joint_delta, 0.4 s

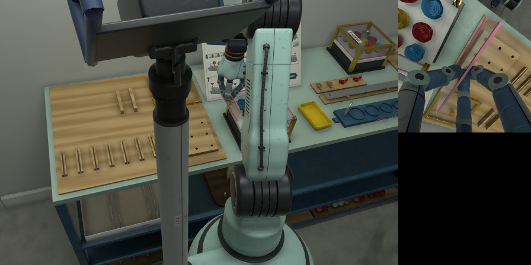R joints 16 17 109 3 52 -108, 401 -114 199, -10 3 -99, 0 100 3, 0, tips 0 -13 145, 6 1 147, -5 1 147. Torso joints 272. Base. Camera -389 317 1030, 60 -26 -75, -32 -94 7

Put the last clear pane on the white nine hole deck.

R555525474504506442501t500508496i486494491m514494491 B500500500
